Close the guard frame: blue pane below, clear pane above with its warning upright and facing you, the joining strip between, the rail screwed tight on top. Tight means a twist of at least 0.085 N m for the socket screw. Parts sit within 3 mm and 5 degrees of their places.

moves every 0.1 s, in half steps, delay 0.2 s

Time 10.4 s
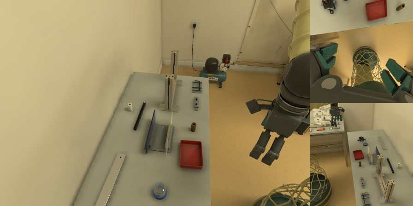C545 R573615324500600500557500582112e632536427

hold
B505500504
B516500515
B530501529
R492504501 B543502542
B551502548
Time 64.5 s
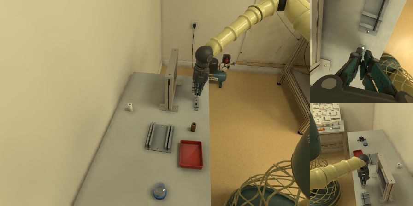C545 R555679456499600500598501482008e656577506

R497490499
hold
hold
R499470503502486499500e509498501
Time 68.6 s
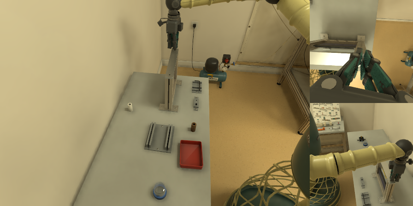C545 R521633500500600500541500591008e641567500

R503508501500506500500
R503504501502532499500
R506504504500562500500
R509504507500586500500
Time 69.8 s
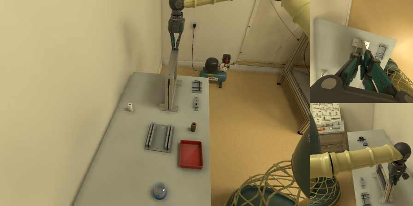C545 R525634502499600499595500469008e645564500

R511504490499604498500
R509504488499604498500
R504504488499602498500
R504504488499602498500
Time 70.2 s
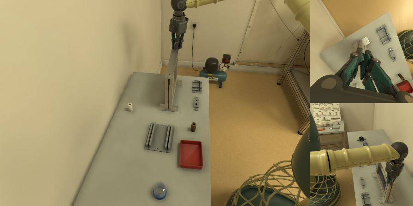C545 R527634500499600500546501411008e646560499

R502502487500604500500
R500502487500604500500
R495502487498604501500
R494502489498604501500
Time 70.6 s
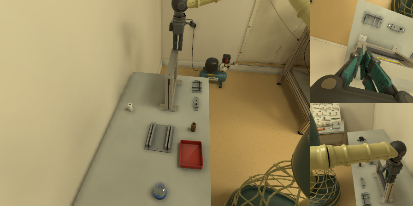C545 R527634497499600501472500404008e646555497

R493502492498604501500
R492502494499606498500
R490502495499608498500
R490504497500608500500
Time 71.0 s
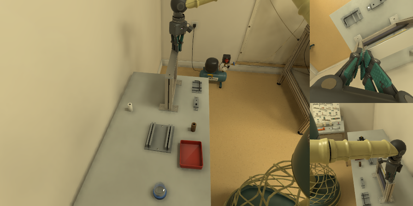C545 R526634495499600500413499451008e644549493

R489504500500608500500
R491504503500608500500
R489504506500612500500
R490504508500610500500
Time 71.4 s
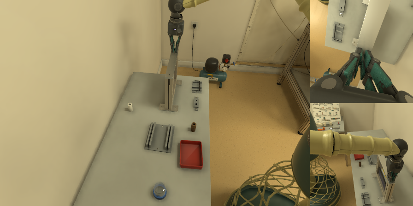C545 R523634495499600500404499528008e639543488

R494504506500598500500e479478476
R496502506500578500515
R499502504500544500511
hold
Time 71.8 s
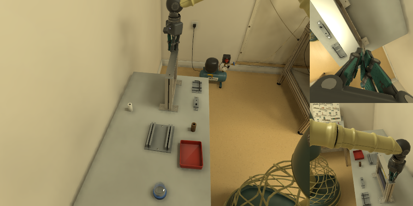C545 R521634497500600500449499586008e634536483

hold
R501498497500492500500
R502498493500466500500
R506500492500436500500
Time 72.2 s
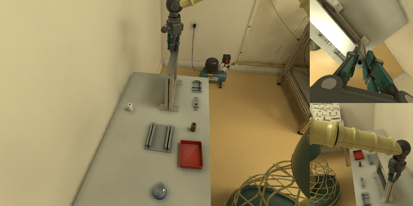C545 R521635497500600500460500592019e633535481

R507500491500410500500
R510500492502394499500
R510500492502390499500
R513500493500390500500
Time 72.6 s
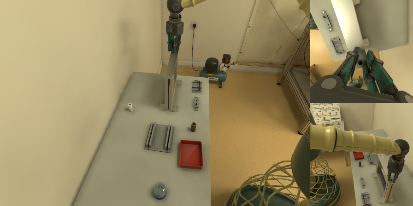C545 R522635496500600500419500559019e636539485

R512500498500390500500
R513500502500392500500
R511500502499392498500
R510500503499396498500
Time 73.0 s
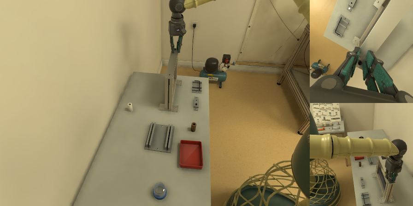C545 R525635495499600501402499481019e641546491

R506500506500396500500
R508502510500396500500
R506500511500396500500
R503500509500396500500
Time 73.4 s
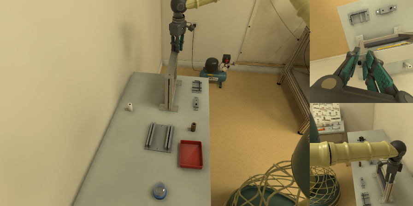C545 R527635496500600500444500417019e644552495

R501500510500396500500
R498498511500396500500
R496498512500398500500
R493500511500396500500
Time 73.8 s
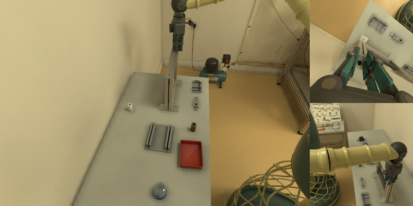C545 R527635499500600500517500402019e646558498

R492500507500396500500
R491500505502396499500
R489498504502396499500
R488498502500396500500
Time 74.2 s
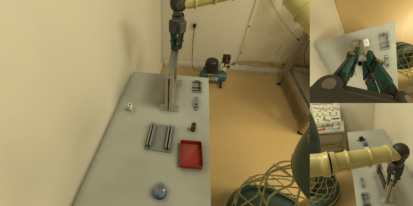C545 R526635501500600500581500442019e646562499

R489500500500396500500
R489500498500396500500
R487498494500396500500
R488498491500400500500
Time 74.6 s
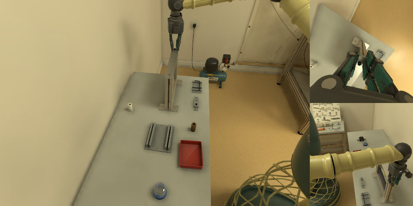C545 R524635502500600500599500515019e644565500

R492500490500412500500
R495498493500434500500
R499498496500464500500
hold
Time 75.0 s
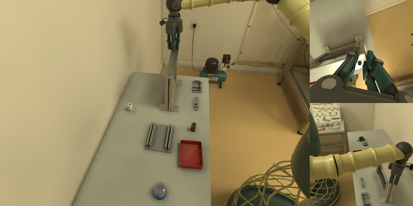C545 R522635501500600500567500574019e641567500

R499500498
hold
R499500498500500500481
hold
hold
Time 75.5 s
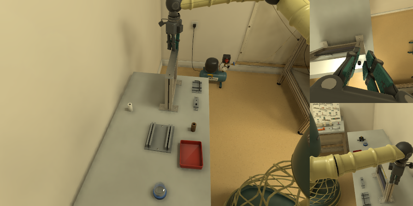C545 R521635501500600500559500580019e641568500

hold
R502498499502512499500
R503498503502540499500
R506498506500570500500
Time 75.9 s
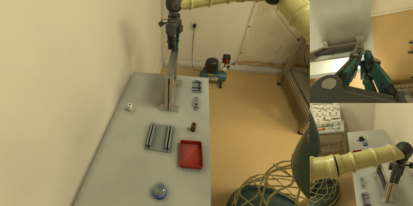C545 R521635501500600500559500581008e641568500

R508498506500590500500
R512498504500600500500
R511496502502604499500
R513496500502604499500
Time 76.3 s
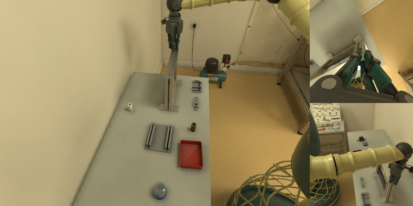C545 R522635502500600500589500546008e642566500

R512496498500604500500
R511494496500606500500
R511494494500604500500
R510494492500602500500e508488499
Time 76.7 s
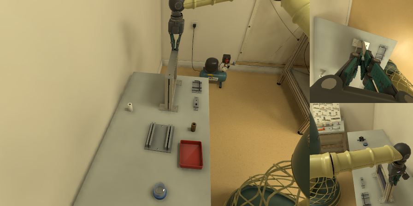C545 R525635502500600500596500471008e645563499

R507494491500600500500
R505494490500600500500
R504494488500600500500
R502494489500602500500
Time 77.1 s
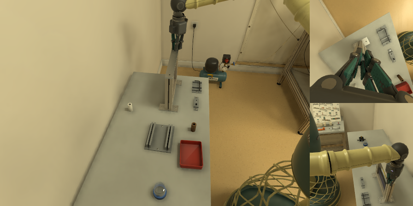C545 R527635500500600500549500413008e646560499

R500494489500604500500
R498494488501604502500
R494492489501606502500
R493492492500606500500
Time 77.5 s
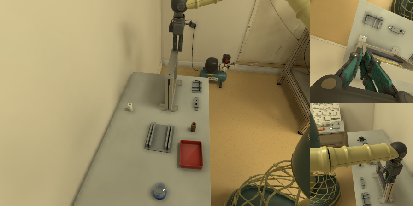C545 R527635498500600500476500403008e646556497

R493494492500604500500
R491494493503606501500
R490494495503608501500
R487494498500610500500
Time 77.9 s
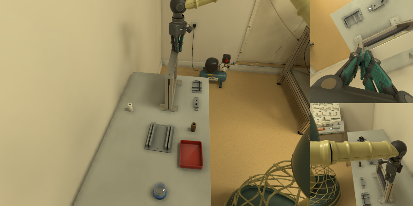C545 R526635496500600500415500448008e643550494

R487494500500610500500
R488494502502612499500
R489494504502612499500
R489494506502608499500
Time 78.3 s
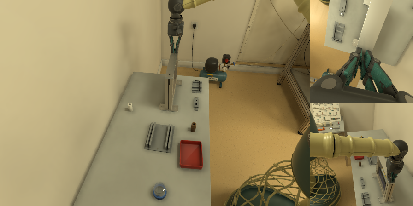C545 R523635495500600499403500526008e639544489

R494494506502594499500
R496494506502570499514
R499494503502536499510
hold
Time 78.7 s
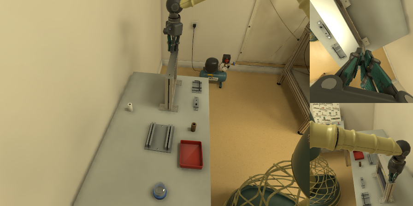C545 R521635497500600500449500586008e634537483

hold
R501500497502488499500
R502500493500460500500
R505500490500430500500
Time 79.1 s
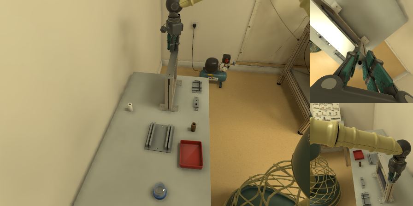C545 R521635497500600500464500593019e633535481

R509500490500406500500
R512500492500392500500
R513500495500388500500
R513500495500390500500
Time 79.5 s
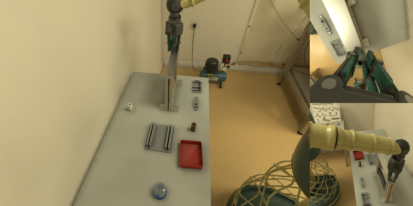C545 R522635496500600501425499567019e636539485

R512498498500392500500
R513498500500392500500
R513500502500394500500
R512500504500394500500
